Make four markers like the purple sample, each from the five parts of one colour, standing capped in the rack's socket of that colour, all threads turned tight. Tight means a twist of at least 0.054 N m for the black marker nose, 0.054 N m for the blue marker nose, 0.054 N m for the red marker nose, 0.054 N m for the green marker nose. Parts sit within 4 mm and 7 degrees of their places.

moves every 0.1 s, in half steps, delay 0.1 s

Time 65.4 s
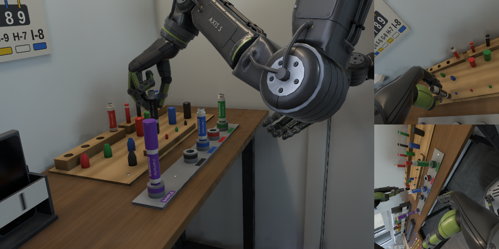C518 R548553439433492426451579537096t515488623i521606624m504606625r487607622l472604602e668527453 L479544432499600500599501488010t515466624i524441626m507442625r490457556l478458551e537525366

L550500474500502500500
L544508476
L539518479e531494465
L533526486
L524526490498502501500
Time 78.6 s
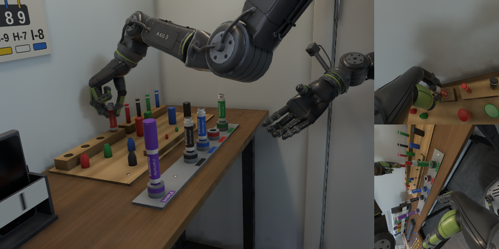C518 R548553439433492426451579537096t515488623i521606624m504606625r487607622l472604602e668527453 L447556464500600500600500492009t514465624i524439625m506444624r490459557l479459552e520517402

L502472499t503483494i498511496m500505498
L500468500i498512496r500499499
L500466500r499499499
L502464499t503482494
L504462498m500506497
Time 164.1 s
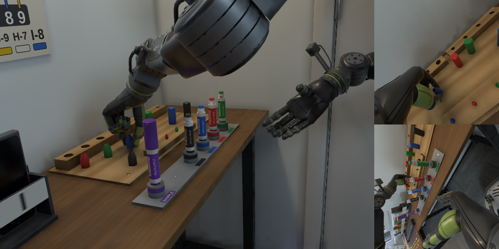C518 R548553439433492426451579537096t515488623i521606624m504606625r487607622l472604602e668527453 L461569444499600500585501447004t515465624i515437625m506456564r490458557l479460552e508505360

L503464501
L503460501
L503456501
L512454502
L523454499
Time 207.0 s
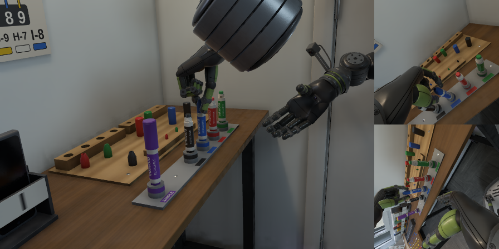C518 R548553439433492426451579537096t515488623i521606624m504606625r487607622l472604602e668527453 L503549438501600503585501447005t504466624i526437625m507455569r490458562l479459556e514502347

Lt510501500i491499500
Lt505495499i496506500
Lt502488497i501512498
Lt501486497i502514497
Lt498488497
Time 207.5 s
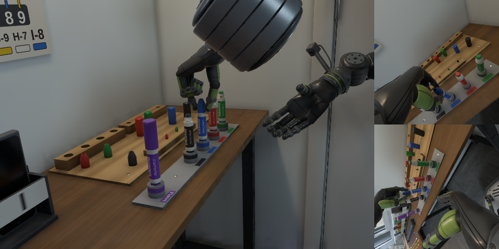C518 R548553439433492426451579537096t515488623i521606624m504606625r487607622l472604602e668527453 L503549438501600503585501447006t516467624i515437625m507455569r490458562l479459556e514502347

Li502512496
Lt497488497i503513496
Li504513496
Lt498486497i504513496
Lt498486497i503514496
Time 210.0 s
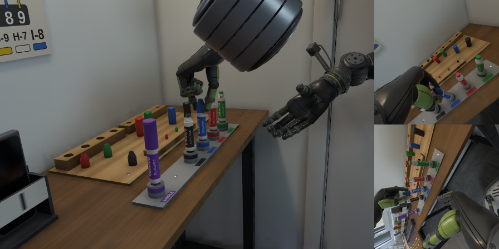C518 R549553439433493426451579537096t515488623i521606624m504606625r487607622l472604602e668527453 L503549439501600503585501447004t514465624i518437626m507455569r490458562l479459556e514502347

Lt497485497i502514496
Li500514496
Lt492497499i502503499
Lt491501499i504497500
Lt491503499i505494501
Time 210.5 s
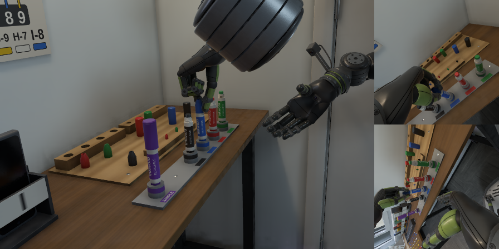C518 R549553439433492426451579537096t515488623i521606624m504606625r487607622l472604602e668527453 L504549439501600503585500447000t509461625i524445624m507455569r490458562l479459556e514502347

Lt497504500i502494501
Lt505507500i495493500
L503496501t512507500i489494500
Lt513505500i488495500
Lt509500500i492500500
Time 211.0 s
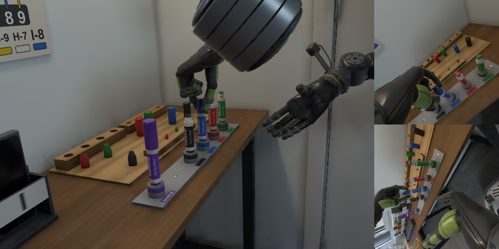C518 R548553439433492426451579537096t515488623i521606624m504606625r487607622l472604602e668527453 L503549438501600503585501447007t507468624i523435625m507455569r490458562l479459556e514502347

Lt505493499i498507499
Lt502487497i501513497
Lt501487497i502514497
Lt498489497
Lt497489497
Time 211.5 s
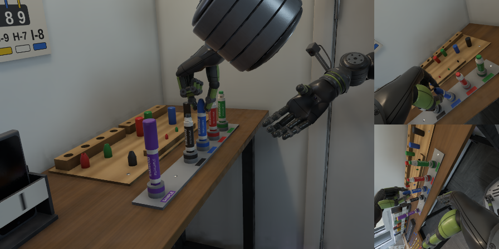C518 R548553439433493426451579537096t515488623i521606624m504606625r487607622l472604602e668527453 L503549438501600503585501447004t516465624i515437625m507455569r490458562l479459556e514502347

Lt497488496i503512496
Lt497487497i504513496
Li505513496
Lt497486497i504514496
Lt497485497i503515496
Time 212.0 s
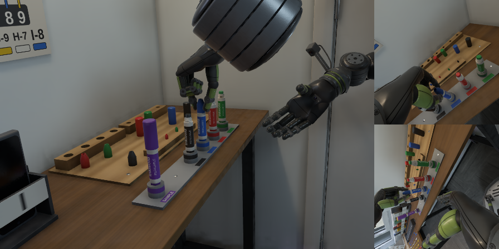C518 R548553439433493426451579537096t515488623i521606624m504606625r487607622l472604602e668527453 L503549438501600503585501447004t514465625i519437626m507455569r490458562l479459556e514502347

hold
Li500514495
Lt492500499i504500500
Lt490503499i505495500
Lt492504499i504493501
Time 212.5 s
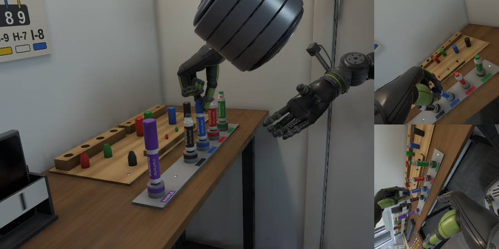C518 R549553439433492426451579537096t515488623i521606624m504606625r487607622l472604602e668527453 L504549439501600503585500447000t509460625i525446624m507455569r490458562l479459556e514502347

Lt501506500i498493501
Lt509507500i491493500
Lt513506500i487494500
Lt511503500i490498500
Lt507496499i496504499
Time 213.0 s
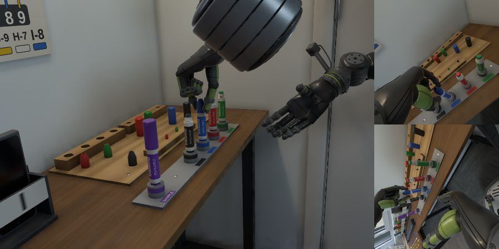C518 R548553439433492426451579537096t515488623i521606624m504606625r487607622l472604602e668527453 L503549438501600503585501447009t510469624i520434625m507455569r490458562l479459556e514502347

Lt503489498i501511498
Lt501486497i502514497
Lt498488497i502513497
Lt497489497
hold
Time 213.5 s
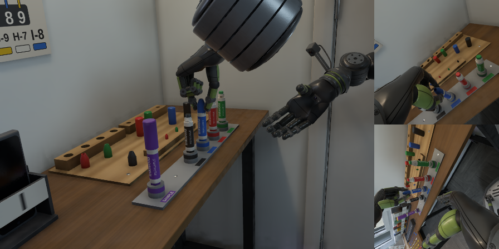C518 R548553439433492426451579537096t515488623i521606624m504606625r487607622l472604602e668527453 L503549438501600503585501447004t516465624i516437625m507455569r490458562l479459556e514502347

Lt497488497i503513496
Lt497487497i504513496
Lt497486497i505514496
Lt497486497
Lt497485497i502515496
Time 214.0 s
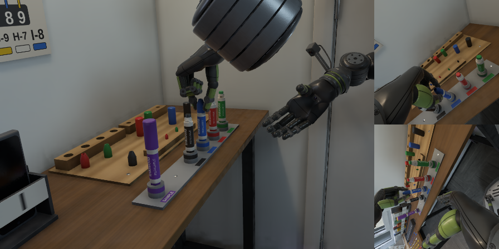C518 R548553439433493426451579537096t515488623i521606624m504606625r487607622l472604602e668527453 L503549438501600503585501447003t513464625i520437626m507455569r490458562l479459556e514502347

Li500514496
Lt492498499i503503499
Lt491502499i504498500
L496498500t492503499i505494500
Lt498505500i500494501
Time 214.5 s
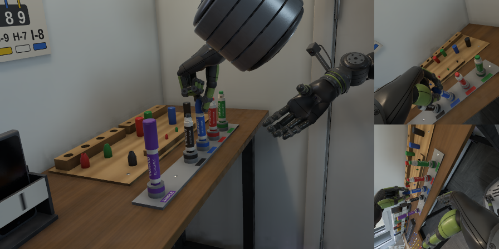C518 R549553439433492426451579537096t515488623i521606624m504606625r487607622l472604602e668527453 L504549439501600503585501447000t505462625i526443624m507455569r490458562l479459556e514502347

Lt507507500i494493500
Lt512507500i488494500
Lt513505500i489496500
Lt508499499i493501500
Lt504492498i499508499
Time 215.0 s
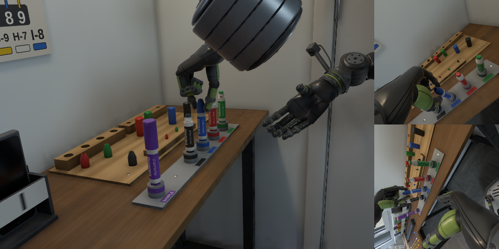C518 R548553439433492426451579537096t515488623i521606624m504606625r487607622l472604602e668527453 L503549438501600503585501447010t513470624i518434625m507455569r490458562l479459556e514502347

Lt501486497i501514497
Lt498488497i502513497
hold
Lt498489497i503512497
Lt498488497i503512496
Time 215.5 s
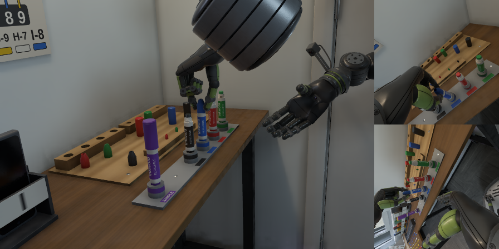C518 R548553439433492426451579537096t515488623i521606624m504606625r487607622l472604602e668527453 L503549438501600503585501447004t514466624i516438625m507455569r490458562l479459556e514502347

Lt498487497i504513496
Lt497486497
Li503514496
Lt497485497i503515496
hold
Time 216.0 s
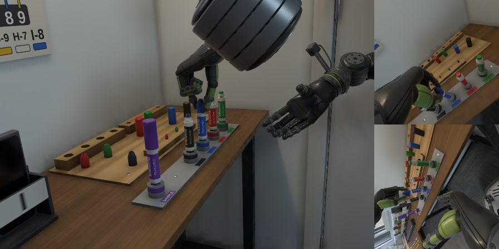C518 R548553439433492426451579537096t515488623i521606624m504606625r487607622l472604602e668527453 L503548438501600503585501447003t513464625i522438626m507455569r490458562l479459556e514502347

Lt492497499i503504499
Lt492501499i503498500
Lt492504500i505494501
L498498501t496504500i502494501
Lt503506500i496493500
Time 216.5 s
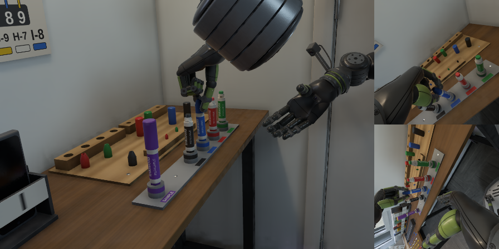C518 R549553439433493426451579537096t515488623i521606624m504606625r487607622l472604602e668527453 L503549438501600503585501447000t502463624i528441625m507455569r490458562l479459556e514502347

Lt510507500i490493500
Lt514506500i488495500
Lt511502500i492499500
L501498502t506495499i497506499
Lt501488498i500512498
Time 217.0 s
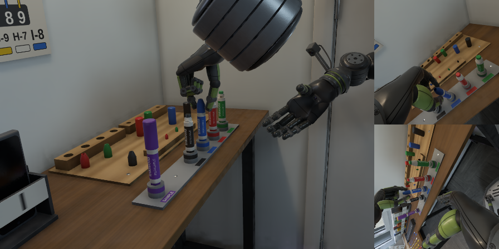C518 R548553439433492426451579537096t515488623i521606624m504606625r487607622l472604602e668527453 L504548438501600503585501447010t516470624i516434625m507455569r490458562l479459556e514502347

Lt500486497i501514497
Lt497488497
Li502512496
Lt497488496i503512496
Li504513496
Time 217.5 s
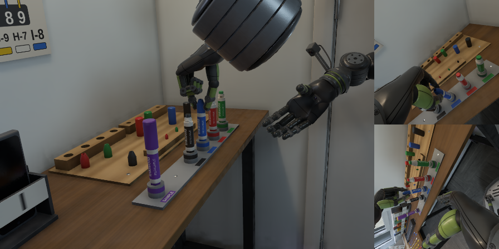C518 R548553439433492426451579537096t515488623i521606624m504606625r487607622l472604602e668527453 L503548439501600503585501447004t514465624i515438625m507455569r490458562l479459556e514502347

Lt498486496i505513496
Lt497486497
Lt497485497i503514496
Li501515496
Lt499486497
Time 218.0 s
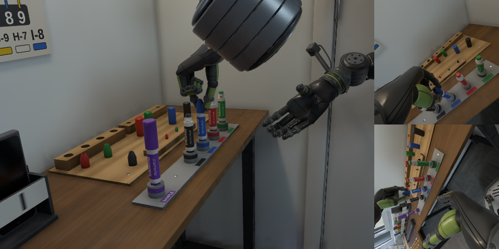C518 R548553439433493426451579537096t515488623i521606624m504606625r487607622l472604602e668527453 L504548439501600503585501447001t511463625i522439625m507455569r490458562l479459556e514502347

Lt493500500i503499500
Lt491503500i506493501
Lt492505500i506490502
Lt500507500i501489502
Lt508508500i493491501
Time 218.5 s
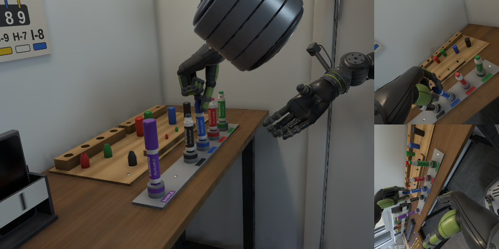C518 R549553439433492426451579537096t515488623i521606624m504606625r487607622l472604602e668527453 L504548438501600503585501447000t501463624i528441624m507455569r490458562l479459556e514502347

Lt513507499i488493500
Lt512503499i490497500
Lt507498499i494503499
Lt503491499i499510499
Lt501486497i502514497
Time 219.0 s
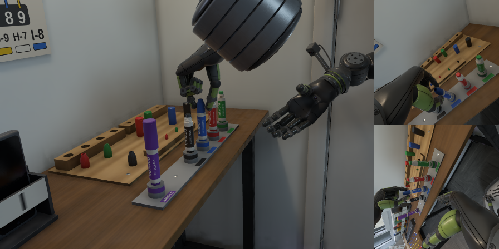C518 R548553439433492426451579537096t515488623i521606624m504606625r487607622l472604602e668527453 L503548438501600503585501447009t516469624i515434625m507455569r490458562l479459556e514502347

Lt498488497i502513497
hold
Lt497489497i502512496
Lt498488497i504512496
Lt497487497i504513496
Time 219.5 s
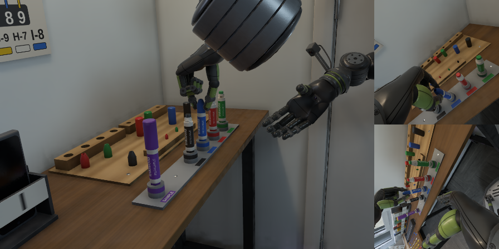C518 R548553439433492426451579537096t515488623i521606624m504606625r487607622l472604602e668527453 L503548439501600503585501447004t514466624i516438625m507455569r490458562l479459556e514502347

Lt497486497i504513496
Lt497485497i503514496
hold
Lt497485497i501515496
Lt500489498i500511497
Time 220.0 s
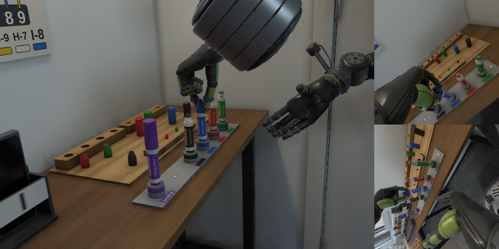C518 R549553439433492426451579537096t515488623i521606624m504606625r487607622l472604602e668527453 L504548439501600503585501447001t511463625i523440625m507455569r490458562l479459556e514502347

Lt497496499i502504499
Lt493503499i505494501
Lt491505499i506490502
Lt496507500i502489502
Lt504508500i495490501
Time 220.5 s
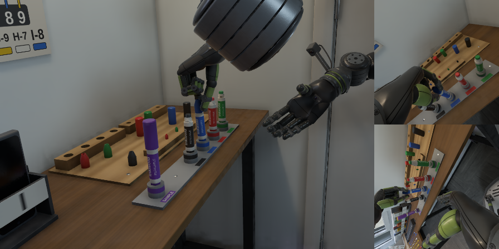C518 R549553439433492426451579537096t515488623i521606624m504606625r487607622l472604602e668527453 L504548438501600503585501447000t503461624i527444624m507455569r490458562l479459556e514502347

Lt511507500i490493500
Lt511505500i489496500
Lt499500500i500501500m500500501
Lt502502500i497501500m499501504r500501503l500500501
Lt503502500i497501500m499501505r500502503l500500502
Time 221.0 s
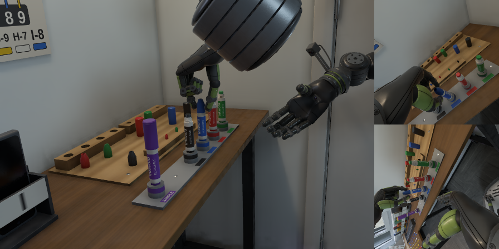C518 R548553439433492426451579537096t515488623i521606624m504606625r487607622l472604602e668527453 L503548438501600503585501447011t512470624i518433625m507455569r490458562l479459556e514502347

Lt505505500i497498500r500501503
Li498498500l500502503
L503500501
Ll500501501
hold
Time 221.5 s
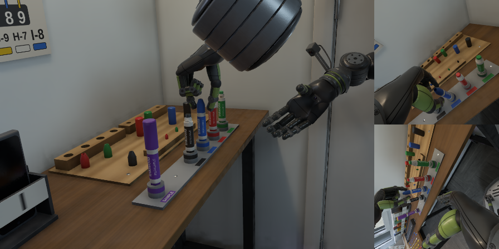C518 R548553439433492426451579537096t515488623i521606624m504606625r487607622l472604602e668527453 L503549438501600503585501447015t515474624i515433625m506456574r490460566l478461559e514502347

L501500502
L501502502
hold
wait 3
L503500501
hold
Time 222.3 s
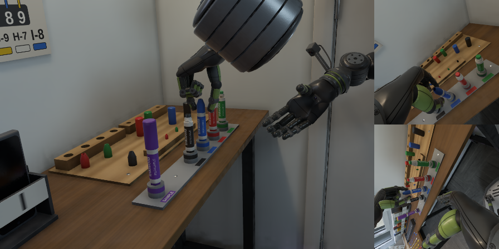C518 R548553439433492426451579537096t515488623i521606624m504606625r487607622l472604602e668527453 L504549439501600503585501447015t515474624i515432625m506456574r490460566l478461559e514502347

L501500502
L501500502
hold
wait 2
L501496502
L501494502
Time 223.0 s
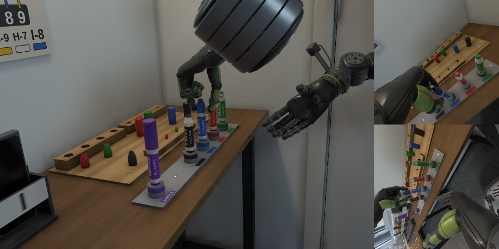C518 R548553439433492426451579537096t515488623i521606624m504606625r487607622l472604602e668527453 L504550439501600503585501447015t515474624i515432625m506456574r490460566l478461559e514502347

L501494502
L501494502
L501494502
hold
hold
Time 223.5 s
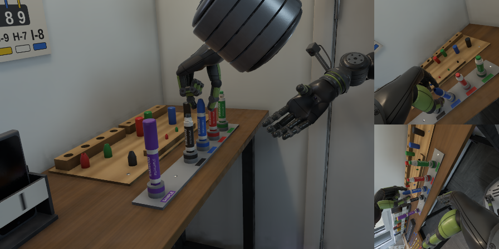C518 R548553439433493426451579537096t515488623i521606624m504606625r487607622l472604602e668527453 L504548439501600503585501447015t515474624i515432625m506456574r490460566l478461559e514502348

hold
Lt500495500i500504500
hold
Li500504500
Lt500496500i500504500
Li500504500
Lt500496500i500504500
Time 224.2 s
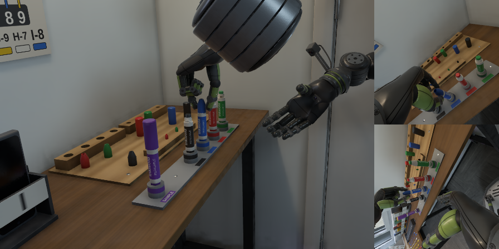C518 R548553439433492426451579537096t515488623i521606624m504606625r487607622l472604602e668527453 L504548439501600503585501447008t515469624i515437625m506456574r490460566l478461559e514502348

Lt500499499i500502499
Lt501494498i501506498m500500498r500500499l501500499
Lt501489496i502511496m500500497r500500497l501500497
Lt501488496i502512496m500500497
Lm500500497r500500497
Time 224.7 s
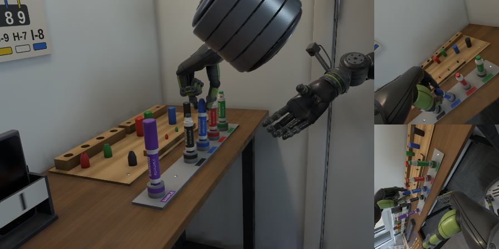C518 R548553439433493426451579537096t515488623i521606624m504606625r487607622l472604602e668527453 L504548439501600503585501447005t515467624i516439625m506456572r490460564l479461557e514502348

Lm500500497r500500497l501499498
Lt501489497m500500497l501499498
Lm500500497r500500497l500499498
hold
Lm500500497r500499497l500500498
hold
Lm500500497l500499498
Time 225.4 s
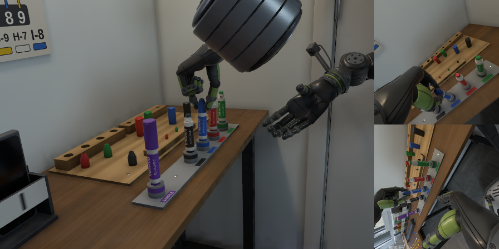C518 R548553439433492426451579537096t515488623i521606624m504606625r487607622l472604602e668527453 L504548439501600503585501447005t515467624i516439625m506456567r491460559l479460554e514502348

Lm500500497r499499498
hold
hold
Lm500499499r500498499l500499499
hold
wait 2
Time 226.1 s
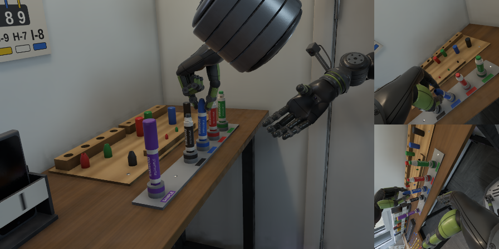C518 R548553439433492426451579537096t515488623i521606624m504606625r487607622l472604602e668527453 L504548439501600503585501447005t515467624i516439625m506455562r490457555l478458551e514502348

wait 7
L503498501500508500500
L503498501501520502500
L500498500501528502500
L500498500500530500500
L503498501500530500500
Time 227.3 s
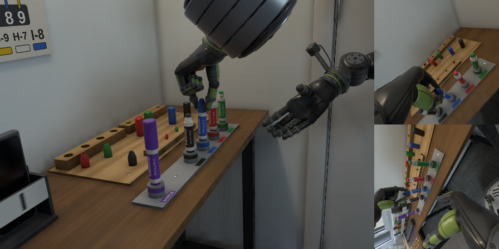C518 R548553439433493426451579537096t515488623i521606624m504606625r487607622l472604602e668527453 L503548439501600503575502434005t516467624i516439625m506455562r490457555l478458551e512498345

L503498501501530502500
L503498501501532502500
L503498501500532500500
L503498501500530500500t497491497i502510497
L501498502500526500500t496492498i501509498
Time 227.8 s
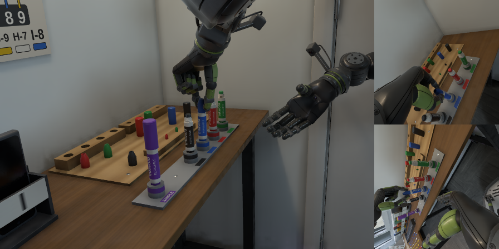C518 R548553439433492426451579537096t515488623i521606624m504606625r487607622l472604602e668527453 L504548439501600503553502415005t518466624i516439625m506455562r490457555l478458551e508489342

L501498502500518500500t496494498i501508498
L502498499500512500500t496493498i502510497
L502500499500510500500t497492497i502512496
L501500502500510500500t497491497i502513496
L501498502500510500500
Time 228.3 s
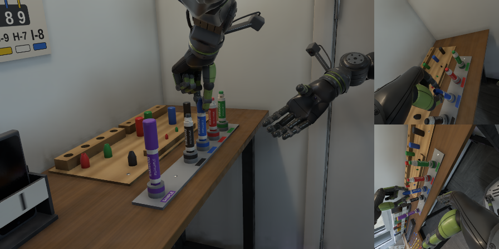C518 R548553439433492426451579537096t515488623i521606624m504606625r487607622l472604602e668527453 L504548439501600503540502408005t517466624i515439625m506455562r490457555l478458551e506484341

L502498499500510500500
L503498501500510500500t496490497
L503498501501510502500
R503496501 L500498500500496500500
Lt499490497i502512496
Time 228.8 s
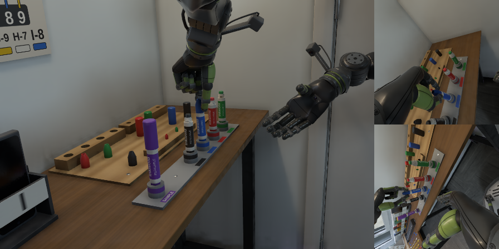C518 R548553439433492426451579537096t515488623i521606624m504606625r487607622l472604602e668527453 L504548439501600503533503405003t515465623i516440625m506455562r490457555l478458551e505482341

L501498502
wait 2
R500498500 Lt500495498i501506498
Lt500499500i500499500
Lt500502500i500498500
R501498502 Lt500504500i500496500
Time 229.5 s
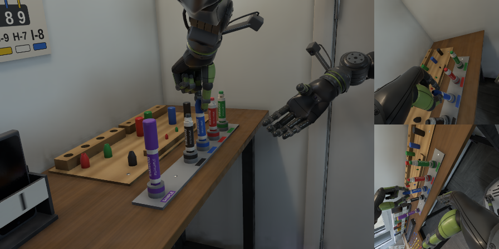C518 R548553439433493426451579537096t515488623i521606624m504606625r487607622l472604602e668527453 L504548439501600503536502407004t515466624i516439625m506455562r490457555l478458551e505483341

Lt500504500i500497500
hold
Lt500503500i500498500m500501504r500502504l501502502
Li499498500m500501506l500501503
Lt500502500i499498500m500501508r500502507l501502506
